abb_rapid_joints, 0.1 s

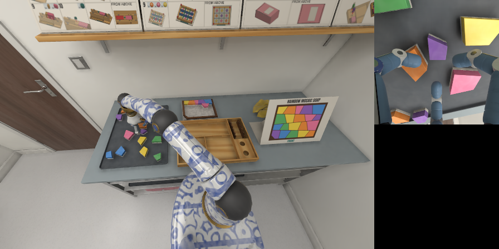R joints -39 68 12 42 -12 71 -79, 532 437 54, 0 0 -100, -59 81 0, 50, tips 0 -32 134, 29 16 134, -29 16 134. Torso joints 588. Base. Camera 15 147 744, 61 -4 -79, -6 -100 0
MoveAbsJ [-38.6,68.4,12.1,41.7,-11.9,70.6,-79.2], vmax, fine, tool0;
g_MoveTo 49.7;
Set_thumb [0.0,-32.5,133.7];
Set_index [28.7,16.4,133.6];
Set_middle [-28.7,16.4,133.8];
Set_torso [587.7];
Set_base [0.0,0.0,0.0];

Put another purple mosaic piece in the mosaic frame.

MoveAbsJ [-38.6,68.6,12.1,41.4,-11.8,70.7,-79.2], vmax, fine, tool0;
g_MoveTo 50.0;
Set_index [28.8,16.5,133.5];
Set_middle [-28.3,15.7,133.7];
Set_base [0.0,-0.1,0.0];
